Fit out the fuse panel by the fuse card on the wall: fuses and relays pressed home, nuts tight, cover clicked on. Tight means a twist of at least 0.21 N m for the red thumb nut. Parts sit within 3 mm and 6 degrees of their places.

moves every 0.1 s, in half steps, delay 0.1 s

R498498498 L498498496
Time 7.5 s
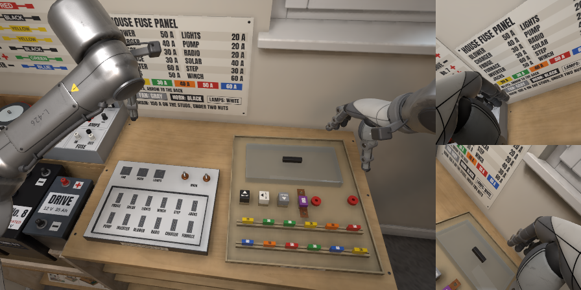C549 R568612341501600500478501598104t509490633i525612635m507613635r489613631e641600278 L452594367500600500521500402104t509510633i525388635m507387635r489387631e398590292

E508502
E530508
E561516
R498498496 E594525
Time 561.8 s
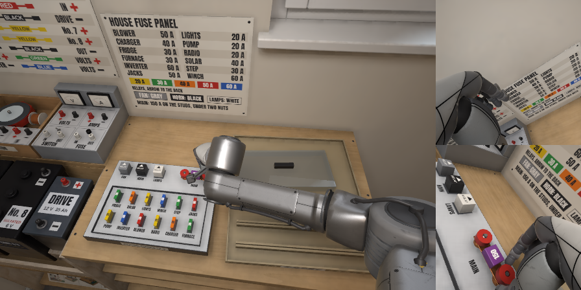C549 R486664359501600499459501591017t515527634i516575635m506547579r489543571e561590278 L439524359500600500497500400104t509510633i525388635m507387635r489387631e369520300

Rt501503500i500496500
hold
Ri500495500
Rt500502501i500495500
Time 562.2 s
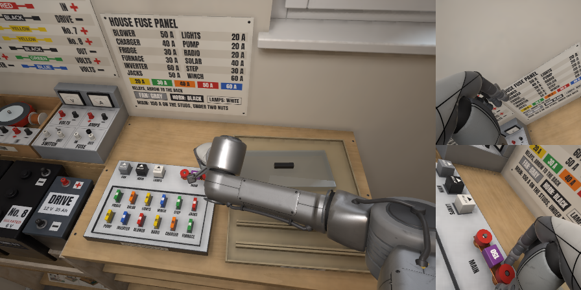C549 R486664359500600499459501591013t515530634i517572635m507547580r489543571e561589278 L439524359500600500497500400104t509510633i525388635m507387635r489387631e369520300

Rt500502501i499500500
Rt501503501i500501500
Rt500502500
Rt500505498i501492498m500500499
Rt501510497i502487497m500500497r500500497
R498498499500506500500t501514496i502483496m500500496
R497498497500540500500t501514496r500500497
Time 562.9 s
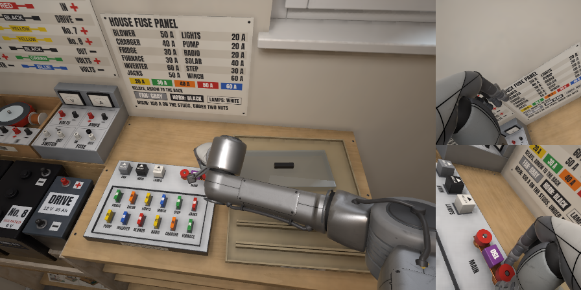C549 R486664359500600499459501591010t516533634i517571635m507547579r489543571e561589278 L439524359500600500497500400104t509510633i525388635m507387635r489387631e369520300

R497500497500578500500t501514496i502486496m500500497r500500497e457556494
R499500496500598500500t501514496m500500497r500500497
R499502496501602498500t501514496m500500497r500500497
R498502499501602498500t501514496m500500497r500501497e405548518
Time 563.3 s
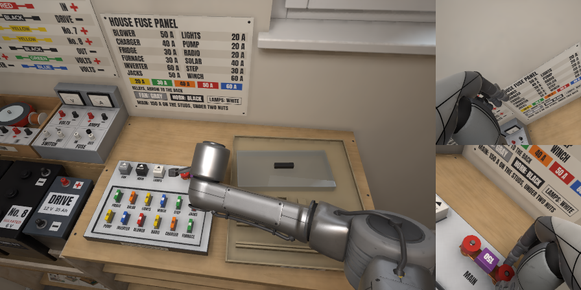C549 R486664359499600498504502600009t516533634i517570636m507547575r489544566e554599277 L439524359500600500497500400104t509510633i525388635m507387635r489387631e369520300

R497502497500596498500t501510497i501489497
R497502497500562498500t500504499i500497499m500500501r500500501
R499500496499524496500t500500499i500501500
R499500496t500499500
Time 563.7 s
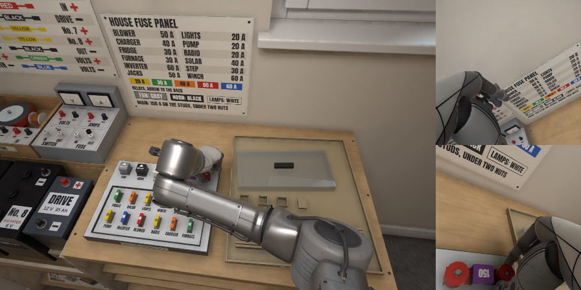C549 R486664360498600499562502578010t516533634i517570636m507547572r489544564e539607279 L439524359500600500497500400104t509510633i525388635m507387635r489387631e369520300

Rt500499500i500501500
Rt500499500
Rt499497500i500502500
Rt499496500i500503500
Ri500503500
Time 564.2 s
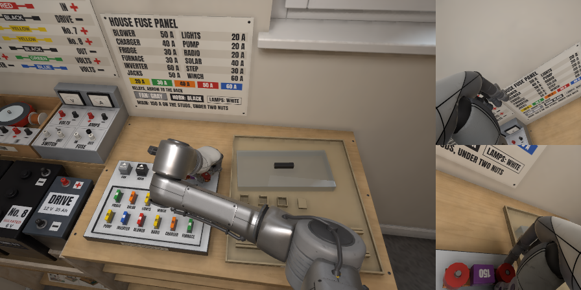C549 R486664359500600499563501577013t515531634i517573636m507547574r489544565e537607279 L439524359500600500497500400104t509510633i525388635m507387635r489387631e369520300

Ri500501500m500500502r500500502
R501498498500494500500m500500504r500500504
R500498498500460500500i499499500m500500505r500500504
R501496498500422500500r500500503e574468492
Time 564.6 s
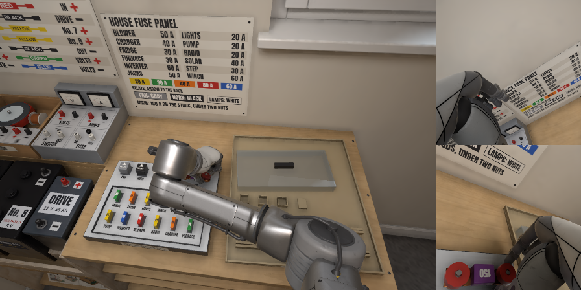C549 R486664359500600499562501578017t515527634i517575636m507547576r489544567e538607279 L439524359500600500497500400104t509510633i525388635m507387635r489387631e369520300

R503496497500402502500r500500502
R503496497500398502500m500500501e582446492
R501496498500398502500r500500501
R500492498499404504500
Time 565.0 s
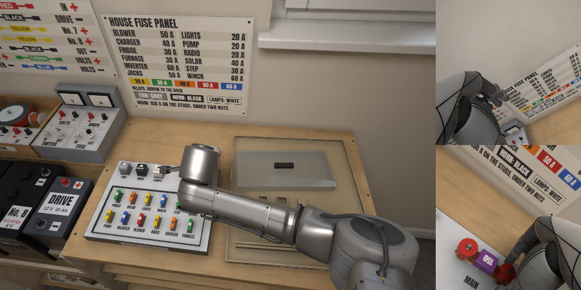C549 R486664359501600499503501600017t515527634i516575636m507547579r489544571e554599277 L439524359500600500497500400104t509510633i525388635m507387635r489387631e369520300

R501494498499440504500
R502494500501478504500
hold
Ri500497500m500500501
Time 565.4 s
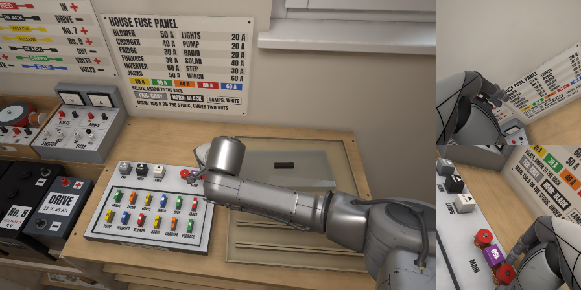C549 R486664359501600499459501591017t515527634i516575636m507547580r489544571e561590278 L439524359500600500497500400104t509510633i525388635m507387635r489387631e369520300

Rt501504501i500494500
Ri500494500
Rt501504500i500498499
Rt501505500i500499499
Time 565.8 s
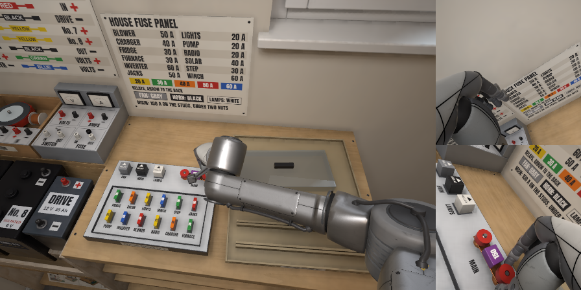C549 R486664359500600499459501591013t515530635i516572636m507547580r489544571e561590277 L439524359500600500497500400104t509510633i525388635m507387635r489387631e369520300

Rt501504499i501493499
Rt501509498i502487498m500500498r500500498
Rt501513496i502482495m500500496r500500497
R498498499500506500500t501514496i502481495r500500497
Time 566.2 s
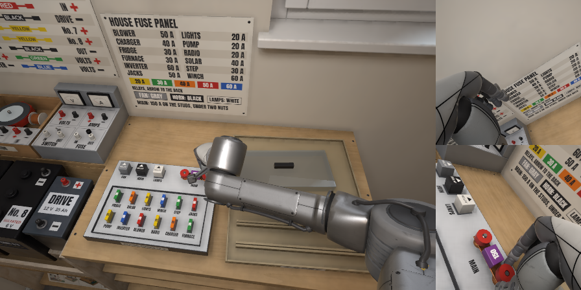C549 R486664359500600499459501591011t515532634i517571636m507547579r489544570e561590277 L439524359500600500497500400104t509510633i525388635m507387635r489387631e369520300

R497500497500540500500t501514496m500500497r500500497
R499500496500578498500t501515496i503483495m500500497r500500497e458554496
R499500496500598498500t501515496m500500497r500500497
R497502497500602498500t501515496m500500497r500501497e420554510
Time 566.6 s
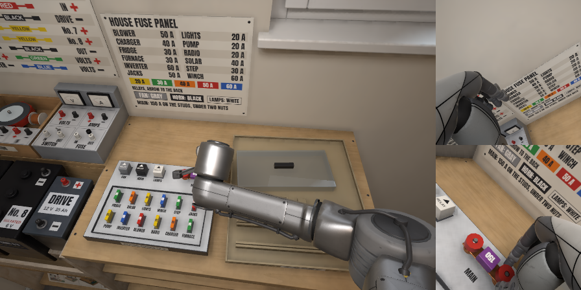C549 R486664359500600498495501600010t515532634i516570636m507547575r489544566e558596276 L439524359500600500497500400104t509510633i525388635m507387635r489387631e369520300

R497502495500602498500t501515496i502484495m500500497r500501497
R497502495501596498500t501511497i501488497r500500498
R497502495501562498500t500504499i500496499m500500501r500499501
Rt500499500i500501500r500499502
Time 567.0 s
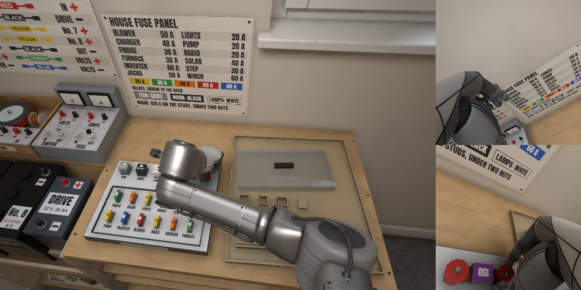C549 R486664360498600500560501580010t515532634i516570636m507547572r489544563e541607278 L439524359500600500497500400104t509510633i525388635m507387635r489387631e369520300

hold
R501502496t500498500
Ri501500500
Rt499497500i500502500
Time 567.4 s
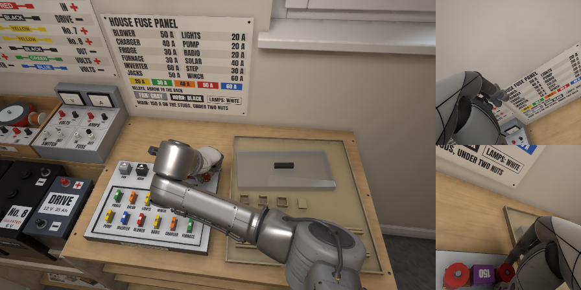C549 R486664359499600500563501577013t515530634i517572636m507547574r489544565e537608279 L439524359500600500497500400104t509510633i525388635m507387635r489387631e369520300

Rt499496500i500505499m500500502r500500502
Rm500499503r500500504
Ri500501499m500499504r500500505
R500496498500494500500m499500504r500500504e503490505
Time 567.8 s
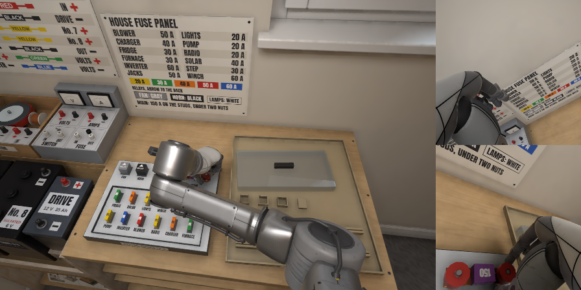C549 R486664359499600499563501577019t515527634i517576635m507547576r489543568e537608279 L439524359500600500497500400104t509510633i525388635m507387635r489387631e369520300

R500496500500460500500
R502496500500422500500i499499500
R503496495500402500500m500500501r500500501e588456488
R503496495500398500500
